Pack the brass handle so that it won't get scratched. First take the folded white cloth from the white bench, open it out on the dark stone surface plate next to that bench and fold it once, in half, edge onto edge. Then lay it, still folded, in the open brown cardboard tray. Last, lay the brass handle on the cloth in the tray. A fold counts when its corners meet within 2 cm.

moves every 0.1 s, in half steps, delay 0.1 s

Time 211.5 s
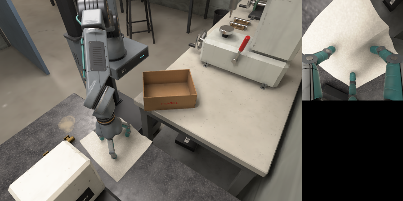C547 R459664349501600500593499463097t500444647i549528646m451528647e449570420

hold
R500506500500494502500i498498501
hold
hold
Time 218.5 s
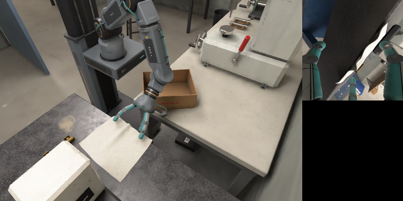C547 R475670369449557436465418455142t500420646i570540647m431540647e484564439

hold
R500502500
hold
hold
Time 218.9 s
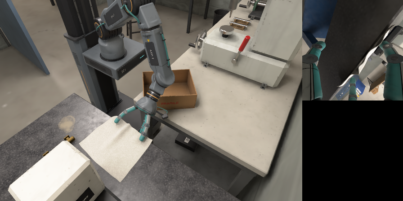C547 R476672368449557436464418455142t500420646i570540647m431540647e485566438

R500500500
R498504500
R498506500
R498508500498500500500
R500508500
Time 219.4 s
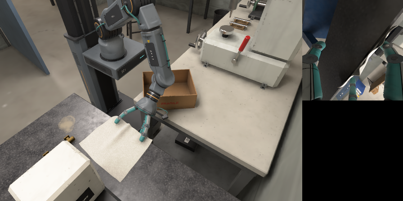C547 R476673368449557436464418455142t500420646i570540647m431540647e485567438

R500508500
R500510500
R500512500m500499500
R498496500i499497500
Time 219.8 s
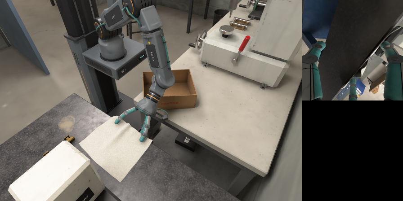C547 R476674368449557436464417456142t500420646i570543646m430542646e486568437

R498494500m501496501
Ri499495501m501495501
Ri499496501m501496501
hold
